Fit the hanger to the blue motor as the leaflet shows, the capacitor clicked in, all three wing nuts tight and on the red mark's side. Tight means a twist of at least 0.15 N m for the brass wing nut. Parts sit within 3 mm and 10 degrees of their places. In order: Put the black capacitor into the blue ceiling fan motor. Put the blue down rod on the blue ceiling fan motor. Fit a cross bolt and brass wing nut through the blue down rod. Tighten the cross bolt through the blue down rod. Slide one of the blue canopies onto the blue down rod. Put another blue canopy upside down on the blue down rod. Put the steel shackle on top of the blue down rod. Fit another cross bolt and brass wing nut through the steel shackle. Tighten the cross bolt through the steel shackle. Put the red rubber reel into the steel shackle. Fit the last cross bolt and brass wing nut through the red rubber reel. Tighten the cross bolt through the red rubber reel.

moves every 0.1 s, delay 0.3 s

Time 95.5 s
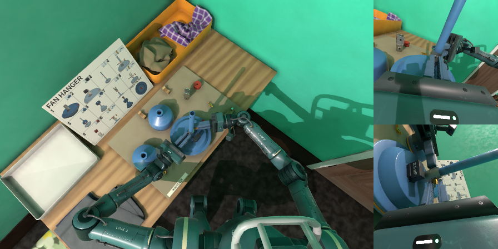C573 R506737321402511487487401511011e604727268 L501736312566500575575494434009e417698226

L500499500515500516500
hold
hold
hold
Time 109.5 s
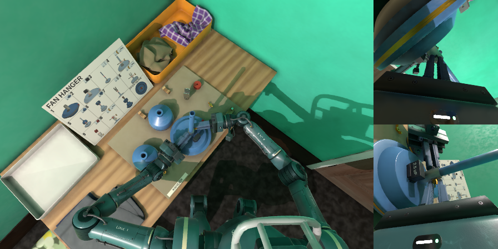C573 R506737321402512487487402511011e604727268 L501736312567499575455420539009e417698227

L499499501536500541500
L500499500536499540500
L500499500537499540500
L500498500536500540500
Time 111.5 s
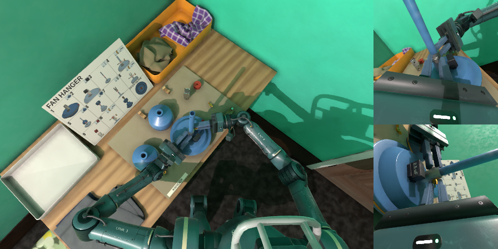C573 R506737321402512487487402511011e604727268 L501735312566499575561559447018e417699226

L500501500473500469500
L500501500466501461500
L500500500464501459500e500496503
L500500500464501459500
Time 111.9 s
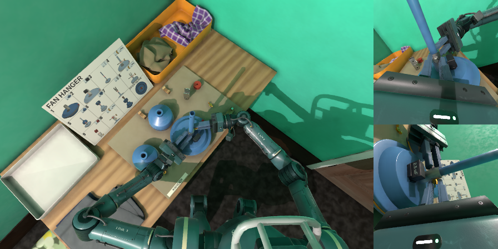C573 R506737321402512487487402511011e604727268 L501735312566499575566549443018e417699226

L500499500465500459500
L500500500464500460500
L500500500464501459500
L500500500465501459500
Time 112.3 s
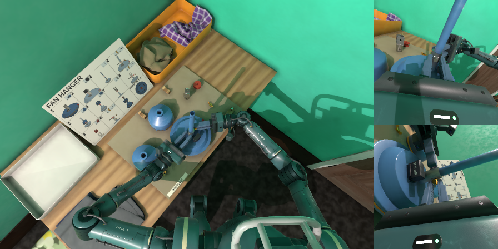C573 R506737321402512487487402511011e604727268 L501735312566499575572474436018e417698227

L500500500465500459500
L500499500464500459500
L500500500464500459500
L500501500464500459500
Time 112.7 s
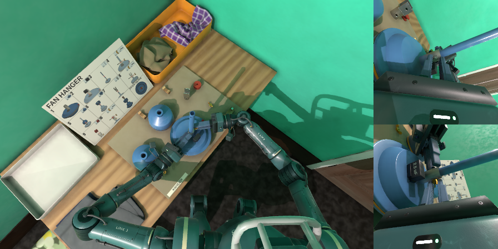C573 R506737321402512487487402511011e604727268 L501736312566499575537414466018e417698226

L500500500464501459500
L500500500465501459500
L500500500467500461500
L500500500478500475500
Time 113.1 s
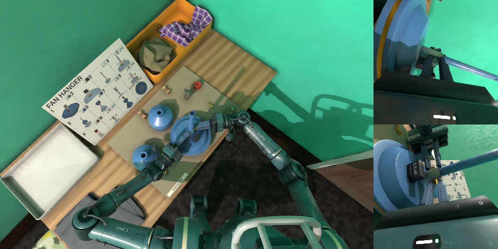C573 R506737321402512487487402511011e604727268 L501736312566500575481403516018e417698226

hold
L500500500499500498500
L500500500500500500482
hold
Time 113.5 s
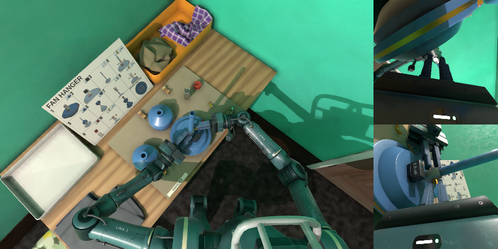C573 R506737321402512486487402511011e604727268 L501736312566499575441437551018e417698226

hold
hold
L500500500503500503500
L500500500515500516500
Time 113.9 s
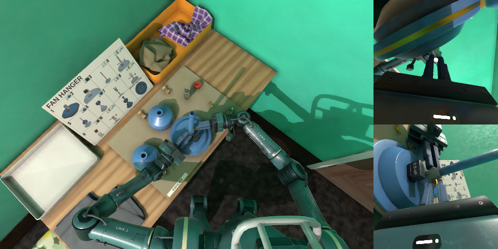C573 R506737321402512487487402511011e604727268 L501736312566500575439441554010e417698226

L500500500528499531500
L500499500534499539500
L500499500535499541500
L499499500536500541500
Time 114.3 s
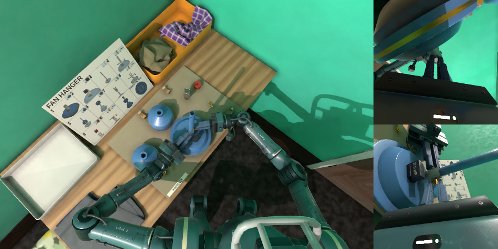C573 R506737321402512487487402511011e604727268 L501736312566499575442437551009e417698226

L499499501537500541500
R500501500 L500499501537500541500
L500499500536499540500
L500499500536499540500
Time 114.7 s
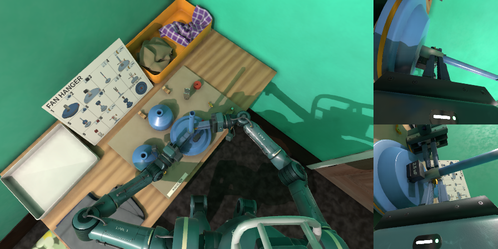C573 R506737321402511486487401511011e604727268 L501736312566500575488401510009e417698226

L500499500536500541500
L500499500537500541500e499497502
L500498500536500541500
L500498500536500540500
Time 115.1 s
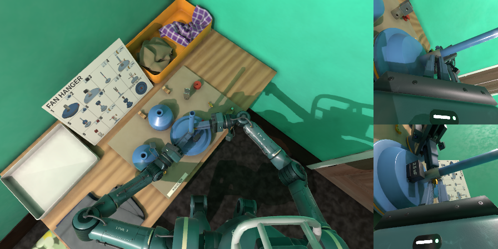C573 R506737321402511487487401511011e604727268 L501736312566500575550425456009e417699226

L500498500536500540500
L501498500537500540500
L501498500534500538500
L501498500522500524500
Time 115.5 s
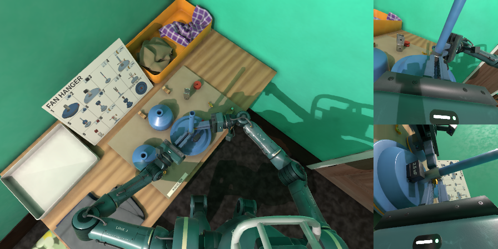C573 R506737321402511486487401512011e604727268 L501736312566500575575495434009e417698226

L501498499510500509500
hold
hold
L500499500500500499514
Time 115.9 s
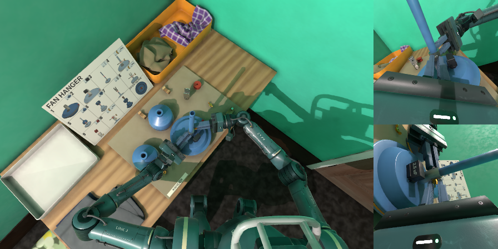C573 R506737321402511486487401512011e604727268 L501736312567500575561557445009e417698226

L500499500500500500509
L500500500500500500500
hold
L500502500497500497500
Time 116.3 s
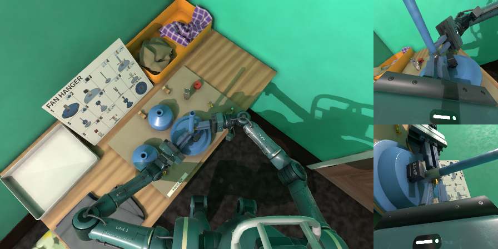C573 R506737321402511486487402512011e604727268 L501736312566500575561559447009e417698226

L500502499485500484500
L500501499473500469500
L500500500466500460500
L500500501464500459500
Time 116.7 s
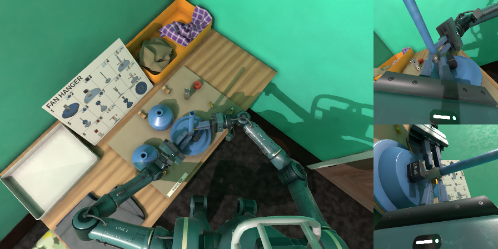C573 R506737321402512486487402511011e604727268 L501735312566499575562557446018e417698226

L500500500464501459500
L500500500465501459500
L500500500465500459500
L500500500464500459500
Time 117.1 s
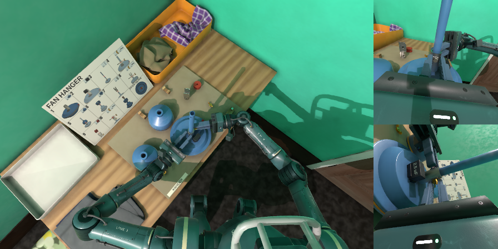C573 R506737321402512486487402511011e604727268 L501736312566499575575494434018e417699226

L500500499464501459500
L500500500464501459500
L500500500465500459500
L500500500465500459500
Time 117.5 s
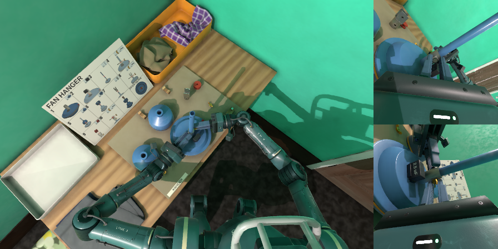C573 R506737321402512487487402511011e604727268 L501735312566499575555432451018e417699226

L500500500464501459500
L500500500464501459500
L500500500464500459500e500497502
L500500500467500462500
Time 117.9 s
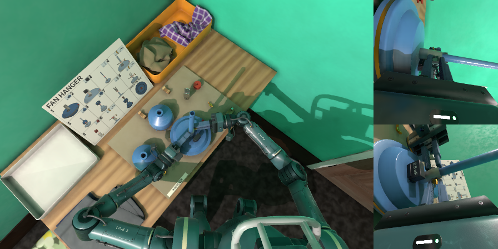C573 R506737321402512486487402511011e604727268 L501735312566499575495400503018e417699226

L500500501479500475500
L500501500491500490500
hold
L500499500500500500482
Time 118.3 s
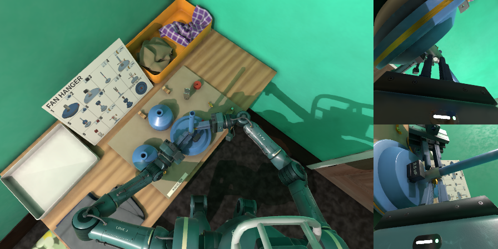C573 R506737321402512487487402511011e604727268 L501735312566499575449426544018e417698226

hold
hold
hold
L499500500503500503500
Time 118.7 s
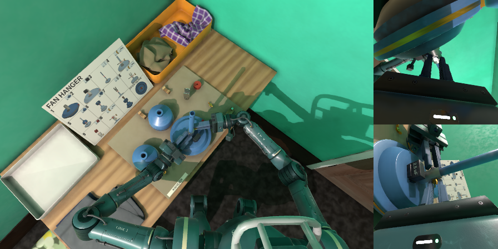C573 R506737321402512486487402511011e604727268 L501736312566499575439441553015e417698226

L499500500515500516500
R500500500 L500500500528499531500
L500500500534499539500
L500499500536499541500
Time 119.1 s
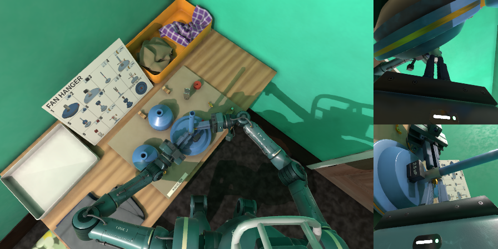C573 R506737321402512487487402511011e604727268 L501736312566499575440440553009e417698226

L499499500536500541500
L499499501536500541500
L499499501536499541500
L500499500537499540500
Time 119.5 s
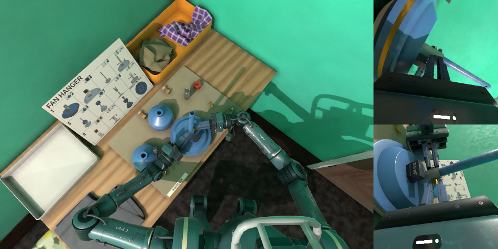C573 R505737321402512487487401511011e604727268 L501736312566499575481403516009e417698226

L500499500537499541500
L500498500536500541500
L500498500536500541500
L500498500536500540500
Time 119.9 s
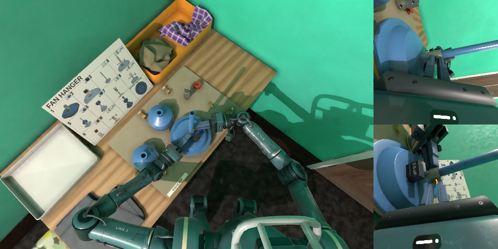C573 R505737321402511487487401511011e604727268 L501736312566500575538414466009e417698226

L500497500537500540500
L501497500537500540500
L501497499537500541500
L501497499535500538500
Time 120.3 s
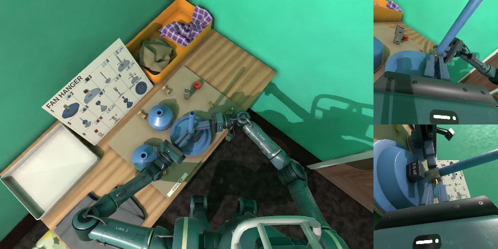C573 R505737321402511487487401511011e604727268 L501736312566500575573475436009e417699226

L501498499523500524500e500498503
hold
hold
L501498499
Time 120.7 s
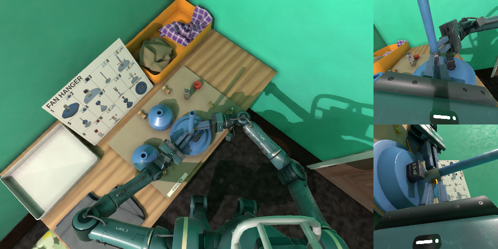C573 R505737321402511486487402512011e604727268 L500736312566500575565550442009e417699226

L501498499501500500515
L501498499501500500509
R500500500
hold
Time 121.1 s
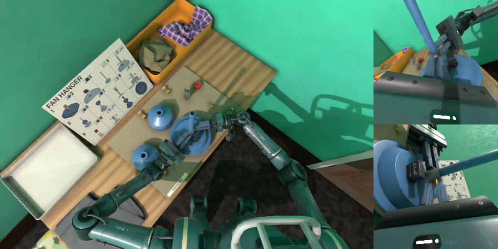C573 R506737321402511486487402512011e604727268 L501736312566500575561559447009e417698226

L500501500497501497500
L500501500485501483500
L499501500472500468500
L500501500465500460500
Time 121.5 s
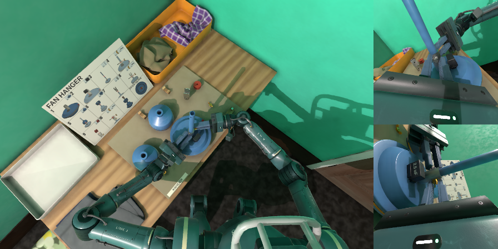C573 R506737321402512487487402511011e604727268 L501735312566499575561559447018e417698226

L500500500465500459500
L500500500464500459500
L500500500464501459500
L500500500464501459500
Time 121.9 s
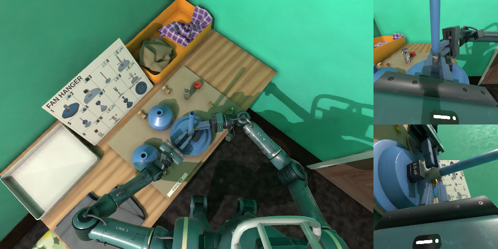C573 R506737321402512487487402511011e604727268 L501736312566499575573523436018e417698226

L500500500464500459500
L500500500464500459500
L500500500465500459500
L500500500465500459500
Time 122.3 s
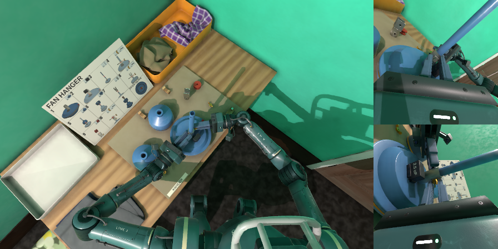C573 R506737321402512487487402511011e604727268 L501736312566499575559440447018e417698226

L500500500465501459500
L500500500465501459500
L500501500464500458500
L500500500464500459500
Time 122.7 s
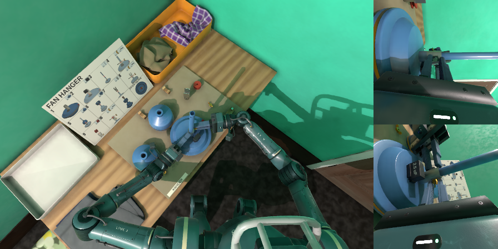C573 R506737321402512487487402511011e604727268 L501736312566499575517403484018e417698226

L500500500467501462500
L500500500479500475500
L500500500491500490500
hold
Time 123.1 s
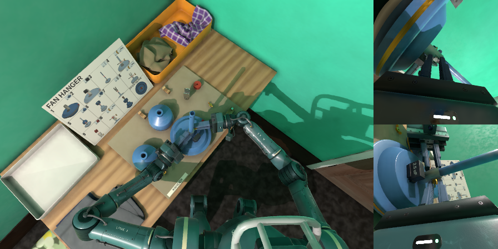C573 R506737321402512486487402511011e604727268 L501736312566499575454420539018e417699226

L500499500500500500482
hold
L500500500
hold
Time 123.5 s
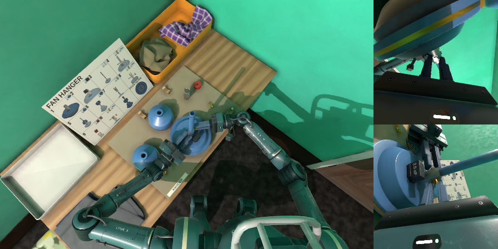C573 R506737321402512486487402511011e604727268 L501736312566499575439441553018e417698226

hold
hold
hold
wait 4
L499501501
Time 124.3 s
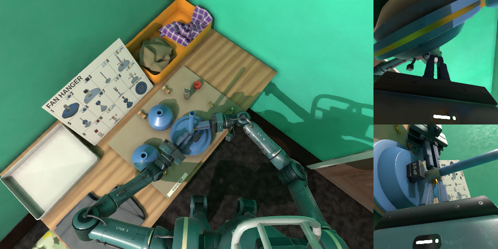C573 R506737321402512487487402511011e604727268 L501736312566499575439441553009e417699226

hold
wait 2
L500500500514500517500
L500500500529499533500
L500500500536499541500e500498502
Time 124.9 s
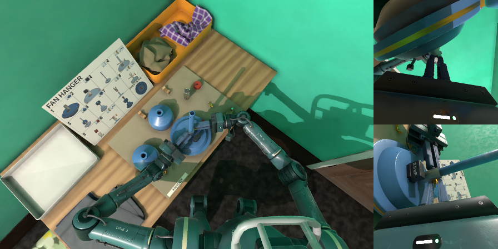C573 R505737321402512487487402511011e604727268 L501736312566499575439441553009e417699226

L499500501536499541500
L499500501536500541500
L499500501536500541500
L499500500536499541500
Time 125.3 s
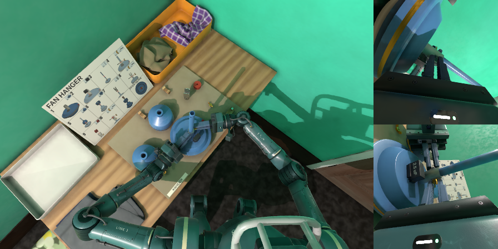C573 R505737321402512487487402511011e604727268 L501736312566499575474406522009e417698226

L500499500537499541500
L500499500537499541500
L500499501536499541500
L500499500536500541500
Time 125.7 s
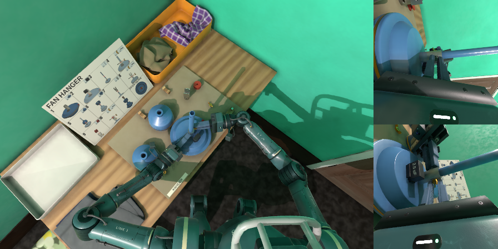C573 R505737321402512487487401511011e604727268 L501736312566500575531409472009e417698226

L500499500536500540500
L500498500536500540500
L500498500537500541500
L500498500537500541500
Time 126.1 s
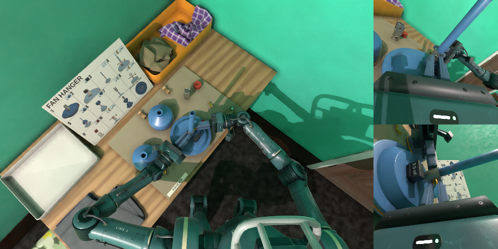C573 R505737321402511487487401511011e604727268 L501736312566500575570466438009e417698226

L501498499534499538500
L501498499522500524500
hold
hold
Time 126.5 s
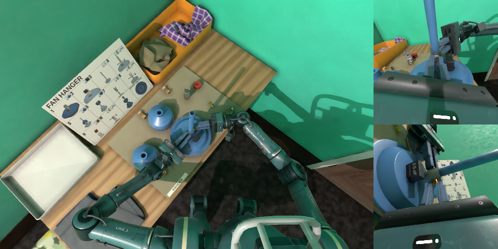C573 R505737321402512487487401511011e604727268 L500736312566500575568542440009e417699226

L501498499501500500500
hold
hold
L501498499501500499514
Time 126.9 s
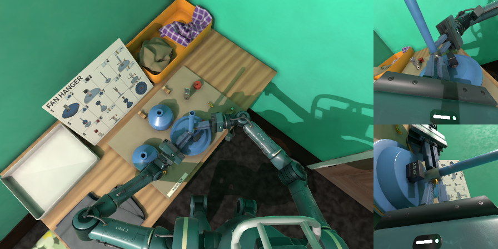C573 R505737321402512487487401511011e604727268 L500736312566500575561558446009e417699226

L501498499501500499509
L501501499
hold
L500501500497500497500
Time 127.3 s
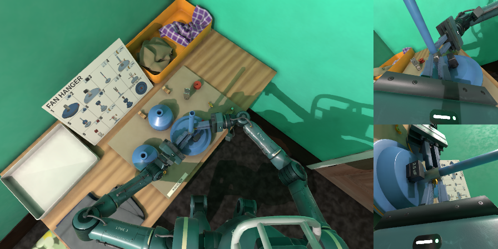C573 R505737321402512487487401511011e604727268 L500735312566499575561559447018e417699226

L500500500485501484500
L500500500472501469500
L500500500466500461500
L500500500464500459500e500498502
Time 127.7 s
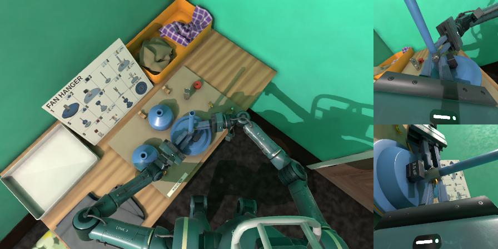C573 R505737321402512487487401511011e604727268 L501736312566499575563555445018e417699226

L500500500464501459500
L500500500465500459500
L500501500464500459500
L500500500464500458500
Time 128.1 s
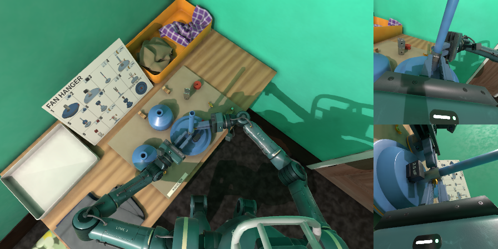C573 R505737321402512487487401511011e604727268 L501736312566499575574484435018e417699226

L500499500464501459500
L500500500465501459500
L500500500465500459500
L500500500464500459500
